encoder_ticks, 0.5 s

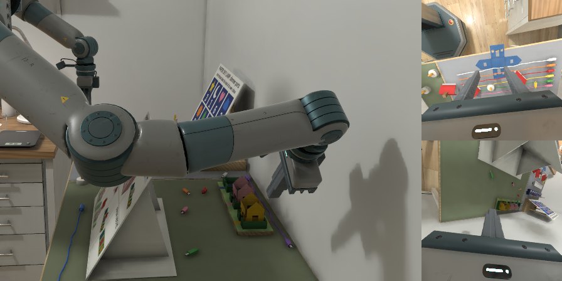R joints 53 38 -32 62 -90 98 -172, 690 -316 1022, -5 65 -76, -5 76 65, 0. L joints 87 105 -121 126 -111 62 -155, 266 559 927, 0 0 -100, 2 100 0, 70. Torso joints 850. Base. Camera 393 -1230 1412, 17 94 -29, 99 -16 5
2646,2479,1683,2756,1025,3161,91,0,3033,3242,672,3484,781,2754,283,70,850,0,0,2048

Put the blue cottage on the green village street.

2646,2478,1679,2750,1025,3157,87,0,2908,3233,635,3408,733,2586,262,70,852,0,0,2048
